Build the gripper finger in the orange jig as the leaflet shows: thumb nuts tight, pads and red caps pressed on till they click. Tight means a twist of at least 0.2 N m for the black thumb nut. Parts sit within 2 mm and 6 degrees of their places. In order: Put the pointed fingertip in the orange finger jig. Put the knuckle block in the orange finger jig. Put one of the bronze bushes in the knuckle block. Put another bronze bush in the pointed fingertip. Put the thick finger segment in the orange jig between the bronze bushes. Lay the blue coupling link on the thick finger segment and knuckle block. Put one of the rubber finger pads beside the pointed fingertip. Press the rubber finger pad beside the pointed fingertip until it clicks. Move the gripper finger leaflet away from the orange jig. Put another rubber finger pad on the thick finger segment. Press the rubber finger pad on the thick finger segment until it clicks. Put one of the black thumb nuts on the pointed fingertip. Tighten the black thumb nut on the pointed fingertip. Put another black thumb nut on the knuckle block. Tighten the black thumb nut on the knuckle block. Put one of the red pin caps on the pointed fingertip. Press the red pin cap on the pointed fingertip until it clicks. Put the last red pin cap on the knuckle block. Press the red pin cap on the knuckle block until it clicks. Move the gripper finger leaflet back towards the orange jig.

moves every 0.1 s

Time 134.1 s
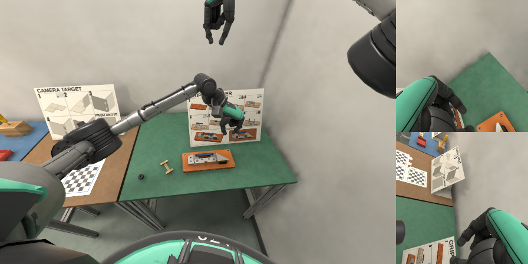C546 R517521373500600500409500542007t516531625i515563625m506543574r490541566l479539559e564506293 L534591344500600500401500489010t515471625i515436625m506456574r490460566l478461560e436564310

B508501470
B512501454
B515501441
B518501431
B520501425
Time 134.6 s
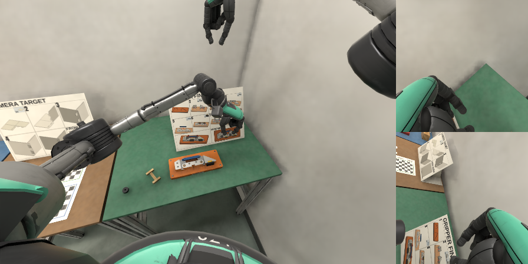C546 R517521373500600500409500542007t516531625i515563625m506543574r490541566l479539559e564506293 L534592344500600500401500489010t515471625i515436625m506456574r490460566l478461560e436564310

B520501424
B519501428
B517501435
B515501445
B511501459
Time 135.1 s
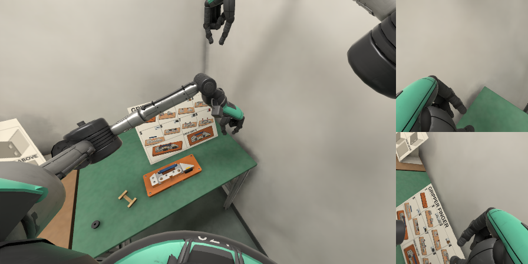C546 R517521373500600500409500542007t516531625i515563625m506543574r490541566l479539559e565506293 L534592344500600500401500489010t515471625i515436625m506456574r490460566l478461560e438564311

B506500476
hold
hold
hold
hold
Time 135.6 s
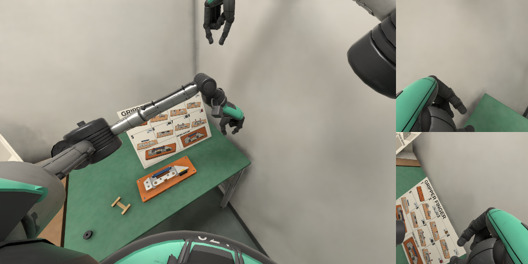C545 R517521373500600500409500542007t516531625i515563625m506543574r490541566l479539559e564506294 L534591344500600500401500489010t515471625i515436625m506456574r490460566l478461560e436564310

hold
hold
hold
hold
hold
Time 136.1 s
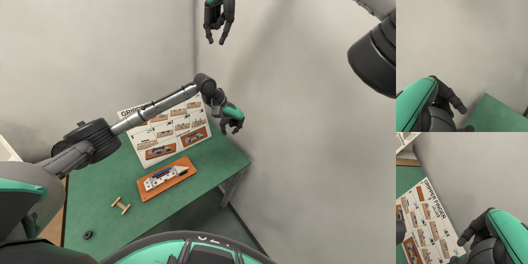C546 R517521373500600500409500542007t516531625i515563625m506543574r490541566l479539559e563506293 L534592344500600500401500489010t515471625i515436625m506456574r490460566l478461560e436564310

Li500498500m500500501
Lt499508502i500489502m499500509
Lt499523502i502476502m498489531
Lt500534499i505468500m497463546
Lt501532497i507471497m500442539
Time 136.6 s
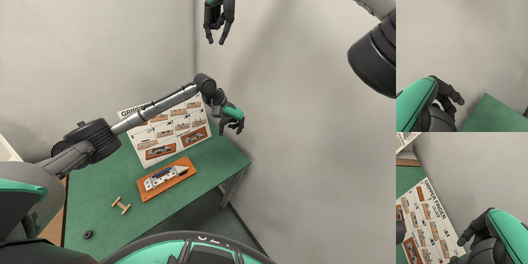C546 R517521373500600500409500542007t516531625i515563625m506543574r490541566l479539559e563506293 L534592344500600500401500489048t514492627i517412628m505445607r490460566l478461560e436564310

Li506482497m502457520
Li504492498m503475502
Lt500503499m501488499
hold
hold
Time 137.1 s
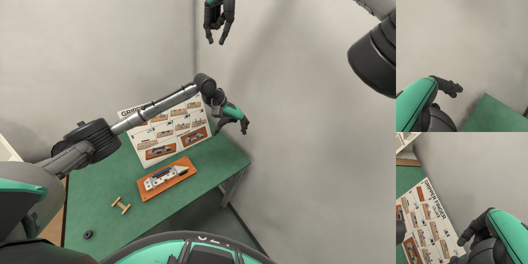C546 R517521373500600500409500542007t516531625i515563625m506543574r490541566l479539559e563506293 L534591344500600500401500489096t515512623i524395624m506396625r490460566l478461560e436564310

Lm500499500
R500497496 L498499501500498500500t500495501i500504501m500505500
R499491489 L493496505500494501500t500490503i500503501m500503501
R498487484 L488494509499490501500t500495501i500502501m500501500
R497487482 L483491513499486502500t500494500i500505500m500505500
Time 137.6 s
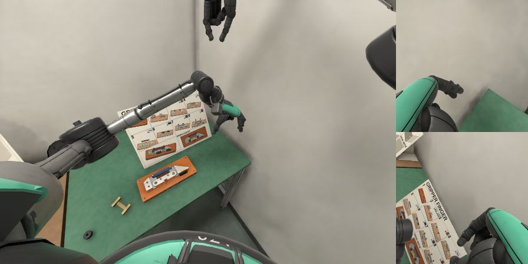C546 R516518369500600500409500542007t516531625i515563625m506543574r490541566l479539559e568506292 L531590346499600499402499480094t515506625i524397625m506397626r490460566l478461560e434564310

R497488483 L480490515498484503500t500491499i500511500m500511499
R497488483 L477490517497483503500m500511500
R497488483 L475490518496482503500m500512500
R497488483 L472489520496480503500t500496499i500506499m500512500
R497487483 L467488523495476504500t500491500i500511500m500512500
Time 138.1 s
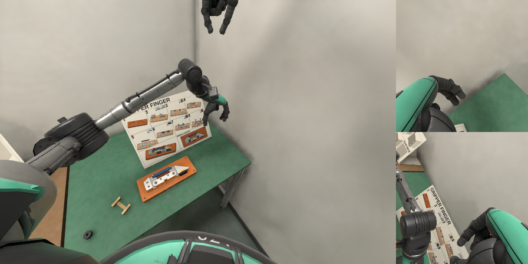C546 R515512361500600501409500542007t516531625i515563625m506543574r490541566l479539559e575504290 L518585355495600492414492450066t515495624i523412625m506416625r490460566l478461560e429560310

R497487483 L461487527494472505500t500489500i500512500m500505500
R497490486499500500500 L456487530493470506500t500489500i500511500m500505500
R499495492 L454487531493468506500t500497500i500505500m500505500
L453488531494468506500t500497500i500503500
L452490533494468506500i500502500m500501500
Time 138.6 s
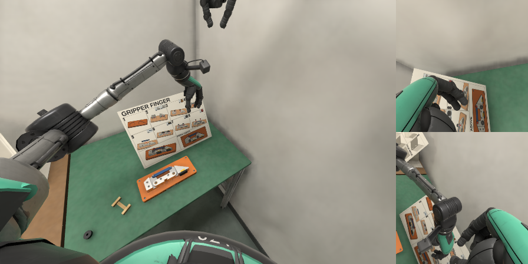C546 R514509356500600500409500542007t516531625i515563625m506543574r490541566l479539559e578502289 L496579370495597477453478415045t515484625i523424625m506424625r490460566l478461560e424554311

L450491533494468506500t500490498i500506499m500504499r500500498l501500498e496484503
L451491532494468505500t499500500i500501500m500501500r499500500l501500500e498482504
L452492531494467505500t500501500i500499500r500500501
L454495532494467504500t500503501r500500501l500500501
L458498531494468502500
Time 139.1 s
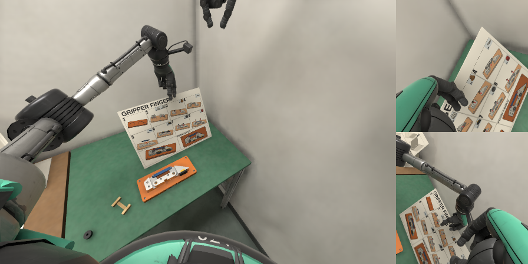C546 R514509356500600500409500542007t516531625i515563625m506543574r490541566l479539559e578502289 L472575386505594466508465407042t515482624i523425625m506425625r490460566l479461560e424547313

L464501530494470500500
R500499500 L470502527494473500500
L476502523495477499500
L482502517497482499500
L488502513498487499500
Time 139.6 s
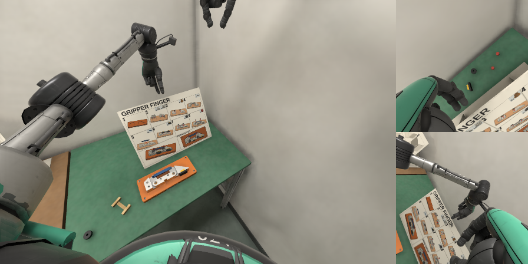C546 R514509356500600500409500542007t516531625i515563625m506543574r490541566l479539559e578502289 L460576397521590462542457420042t515482625i523425625m506425625r490460566l479461560e434539316

L493502508499492500500
hold
L499500501
hold
hold
L502507497t500498500i500502500m500502500
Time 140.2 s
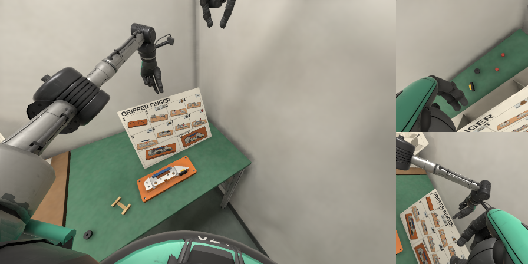C546 R514509356500600500409500542007t516531625i515563625m506543574r490541566l479539559e578502289 L458576399524590463547456424042t515482625i523425625m506425625r490460566l479461560e437537317

L504515494t500494499
L505520492t500497500
L506520492t500496500i500502500m500502500
L505519493t501488498i500506499m500506498r500500498l500500498
L505517494t500499500i500501500m500501500r499500500l501500500
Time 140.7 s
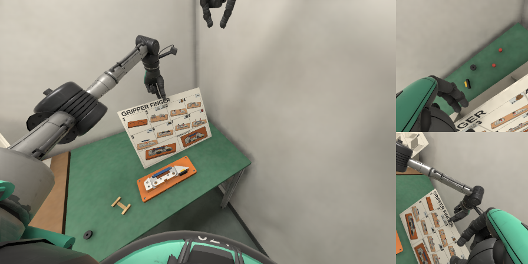C546 R514509356500600500409500542007t516531625i515563625m506543574r490541566l479539559e578502289 L460585396523590463547456423030t515474624i523429625m506429625r490460566l479461559e433545315

L503510496t500492498i500504499m500504499r500500499l500500499
Lt499505501i500499501m500499501r500500501l500500501
L500500500
Lt500502501i500500501m500501501
Lt500496500i500505500m500504500
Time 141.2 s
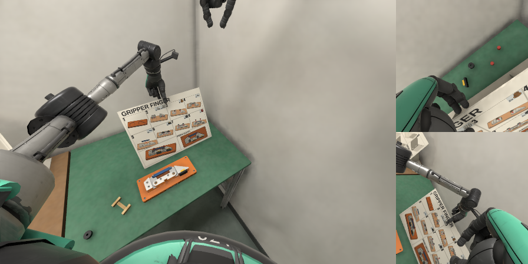C546 R514509356500600500409500542007t516531625i515563625m506543574r490541566l479539559e578502289 L461588395524590463547456424029t515475624i523430626m506430625r490460566l478461559e432547315

Lt500495500i500506500m500505500
Lt500496500i500506500m500505500
Lt500497500i500506500m500505500
Lt500497500i500506500m500505500
Lt500497500i500506500m500505500
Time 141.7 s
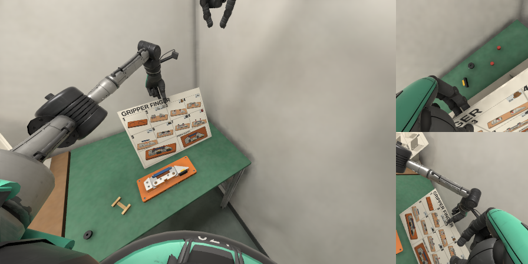C546 R514509356500600500409500542007t516531625i515563625m506543574r490541566l479539559e578502289 L461588395524590463547456423014t515468624i524439626m506438625r490460566l478461560e432547315

Lt500496500i500506499m500505500
Lt500496500i500507499m500505500
Lt500496500i500506500m500505500
Lt500496500i500499500m500505500
Lt500496500i500498500m500505500
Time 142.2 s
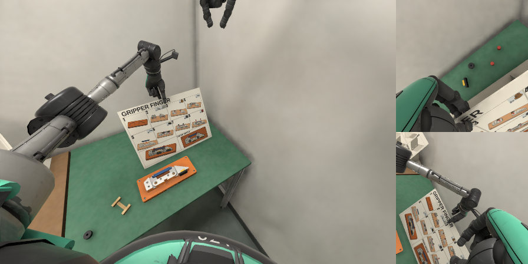C546 R514509356500600500409500542007t516531625i515563625m506543574r490541566l479539559e578502289 L461588395524590463547456423002t515463624i524446626m506446625r490460566l478461560e432547315

Lt500499500i500500499m500502500
Lt501490496i499508498m500504497r500500499l500500499
L501499499t502480492i497513496m499509494r500500497l501500497
L502497496502500501500t503474487i496515494m499513492
L504493491504500502500t503475488r500500497l501499497
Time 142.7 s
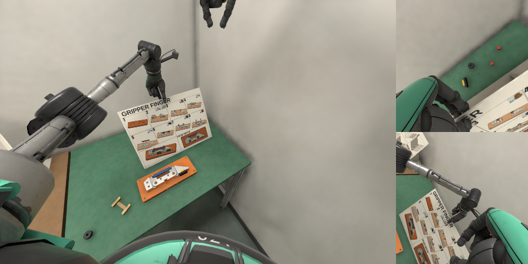C546 R514509356500600500409500542007t516531625i515563625m506543574r490541566l479539559e578502289 L461588395523590463547456423000t515461624i524448625m506447625r490460564l479461558e431547315

L507491487505500503500t503475488i497514494r500500497l501499497
L509490484506500503500i497515494m498513493e482503494
L510489484506500504500r500500497l500500498
L509489484506500504500
L510490484505500504500r500499497l500500498
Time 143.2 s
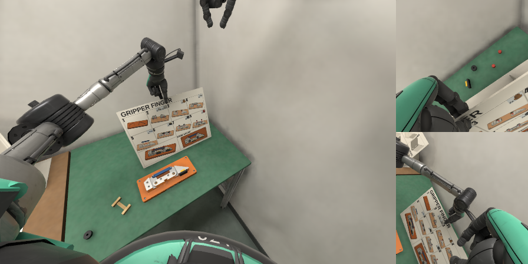C546 R514509356500600500409500542007t516531625i515563625m506543574r490541566l479539559e578502289 L465583388517595474550469419000t515460624i522448626m505448625r490460559l479460554e423549311

L509490484505500504500
L510489485506500504500
L510487485506500503500r500499499l500499499
L509486485505500503500
L508484485505500503500
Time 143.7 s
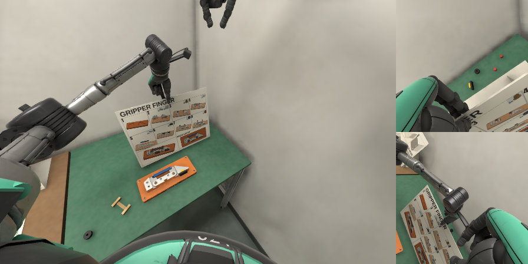C546 R514509356500600500409500542007t516531625i515563625m506543574r490541566l479539559e578502289 L470578381511598484551480416000t515460624i522448626m505448625r490459557l478459552e419550309

L507486488504500503500i498515493m500512493r499499499l500499499
L506490491503501502500
L504494495
L501497498500500501500i495513494r500499499
hold
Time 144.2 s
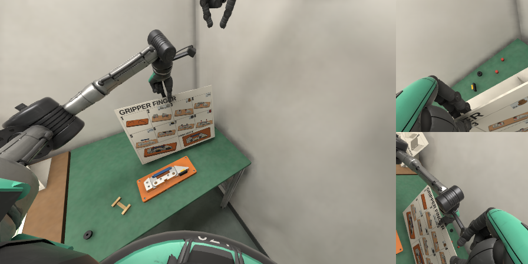C546 R514509356500600500409500542007t516531625i515563625m506543574r490541566l479539559e578502289 L472574377508599489551486415000t514461624i525450625m504448625r490458556l478458551e418550309

hold
hold
L500496500
L500494499
L500490499
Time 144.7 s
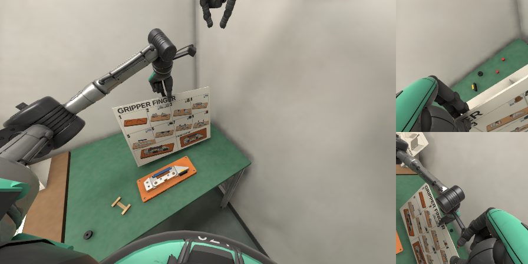C546 R514509356500600500409500542007t516531625i515563625m506543574r490541566l479539559e578502289 L472574377508599488552486416000t514461624i522449625m504448625r490457556l478458551e419549310

L500487499
L499482499
L496481497
L486484494
L476489492
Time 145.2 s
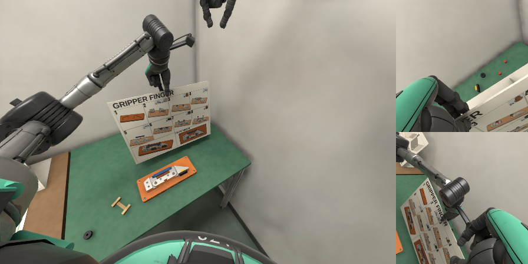C546 R514509356500600500409500542007t516531625i515563625m506543574r490541566l479539559e578502289 L470566376508599489552486416000t514461624i522449625m504448625r490457556l478458551e418547310

L468494490
L464498488
L462499487e469498480
L461499487500499500500e469495478
L461498486t503475489i497515494
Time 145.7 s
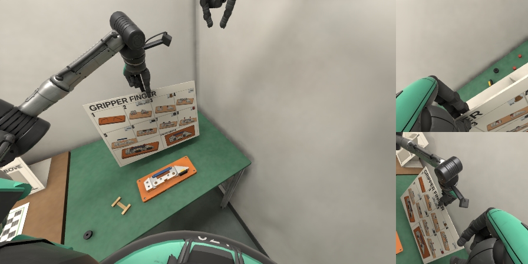C546 R514509356500600500409500542007t516531625i515563625m506543574r490541566l479539559e578502289 L454565371508599489552486415000t514461624i522449625m504448625r490457556l478458551e403546301

L462498486
L463498486
L463499487
L461499487499499500500
L460499487
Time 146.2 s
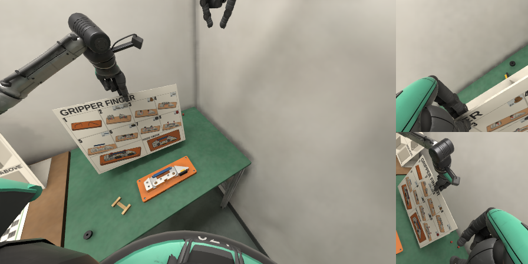C546 R514509356500600500409500542007t516531625i515563625m506543574r490541566l479539559e578502289 L433565364508599489553486416000t514461624i521449626m504448625r490457556l478458551e390543287

L460498486
L461499486
L461499486i499515492m501511494
L461499487
L461498487500499501500
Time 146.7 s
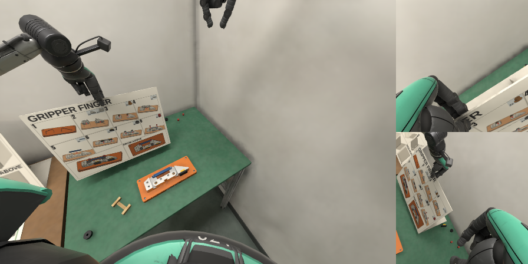C546 R514509356500600500409500542007t516531625i515563625m506543574r490541566l479539559e578502289 L413565358508599489553486416000t513461624i520449625m503448625r490457556l478458551e380535271

L462498487
L461499487
L460499487
L460498487e496484471
L462499487
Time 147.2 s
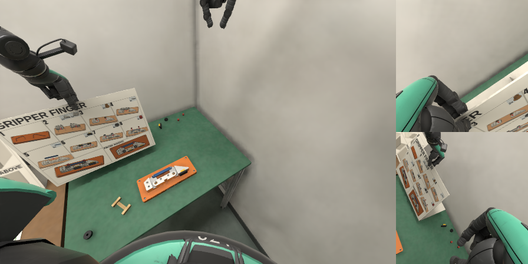C546 R514509356500600500409500542007t516531625i515563625m506543574r490541566l479539559e578502289 L393566351508599488554486417000t513461624i520448625m503448625r490457556l478458551e377525255

L467500489
L473504491500499500500
L482509494t503476489i499516493
L490514496
L496516498
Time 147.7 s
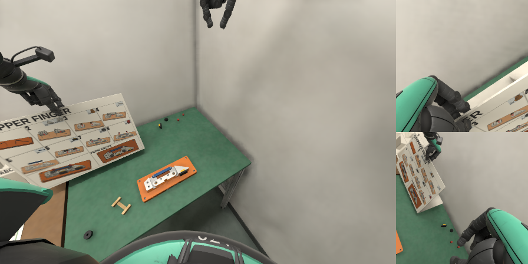C546 R514509356500600500409500542007t516531625i515563625m506543574r490541566l479539559e578502289 L381569347508599489554486417000t514461624i526450625m504448625r490457556l478458551e377521248

L500515499t501475488i494512494
L501515500i494509496
L501516500t504474488m502513493
L499515502499500500500
L497513505498500499500t504475489i496513494
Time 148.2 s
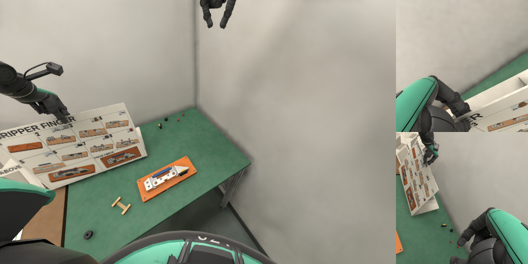C546 R514509356500600500409500542007t516531625i515563625m506543574r490541566l479539559e578502289 L380578348508599488554486417000t513461623i524450625m509448625r490457556l478458551e376522248

L495509511496500497500
L492507516495500496500
L490506518494500496500
L489507518493500496500t505474489i494510495
L489506518493500496500
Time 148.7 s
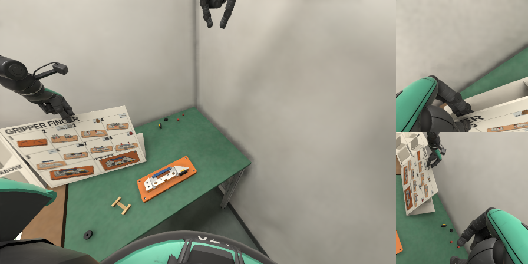C546 R514509356500600500409500542007t516531625i515563625m506543574r490541566l479539559e578502289 L376582355514597479553475419000t513461624i525451625m509448625r490457556l478458551e377529259

L489506517494500496500
L489506516494500497500t507475489i496513494
L490507515493500497500
L491507515494500497500
L493507514494500496500
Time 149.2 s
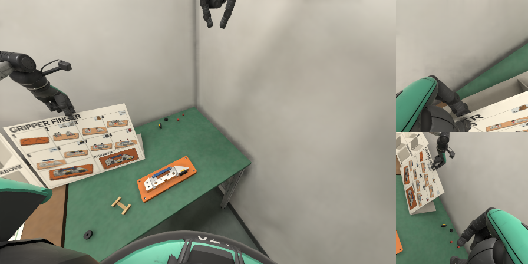C546 R514509356500600500409500542007t516531625i515563625m506543574r490541566l479539559e578502289 L371586363521592468551462423000t513461624i522450625m509448625r490457556l478458551e382539275

L494506511496500497500
L496504507497500499500t507475488i498514493m496513492
hold
L500500500499500500500
hold
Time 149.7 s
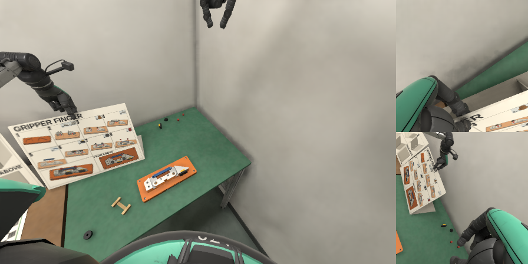C546 R514509356500600500409500542007t516531625i515563625m506543574r490541566l479539559e578502289 L370588366523590463550456425000t513461624i522450625m509448625r490457556l478458551e386542282

Lt508474489i498513494
L500499500
Lt504487495i499507497m497507496
Lt499500500i499501500m500501500
Lt499501500i498499500m500499500
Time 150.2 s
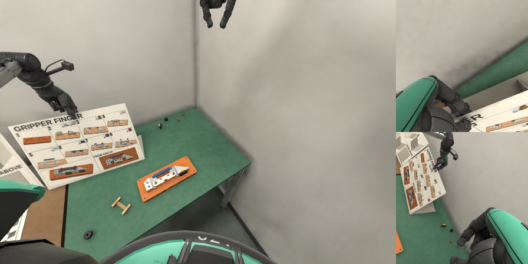C546 R514509356500600500409500542007t516531625i515563625m506543574r490541566l479539559e578502289 L370588366524590463550456425000t514461624i524450625m508447625r490457556l478458551e386542282

Lt500501500i499499500m501499500
Lt500501499i499497499m500498499
Lt500502499m501498499
Lt501508500i500491499m500490499r500501504l500501503
Lt501514501i501484500m499486500r500501503
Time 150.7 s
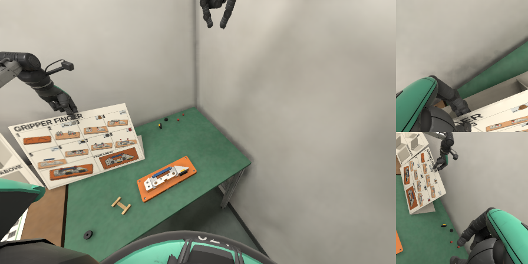C546 R514509356500600500409500542007t516531625i515563625m506543574r490541566l479539559e578502289 L370588366524590463550456425007t513466623i522445624m509442624r490458556l478458551e386542282

Lt501515501i501482501m499486501r500502507l501502506
Lt501509500m498490501r500501504l500501503
Lt501504500l500500503
Lm498498500r500500502l500500502
Lr500500502
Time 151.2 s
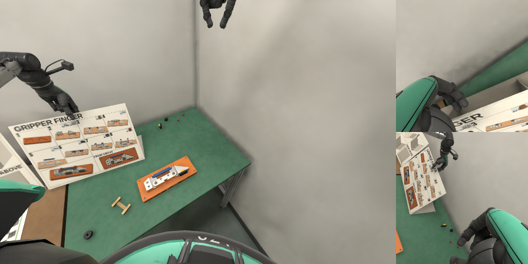C546 R514509356500600500409500542007t516531625i515563625m506543574r490541566l479539559e578502289 L370588366524590463550456425037t515480624i523427625m507427625r490459563l478460557e386542282

Lr500500502
L499496502r500500502l501500501
L498489505
L497481507
L496477506l500501501
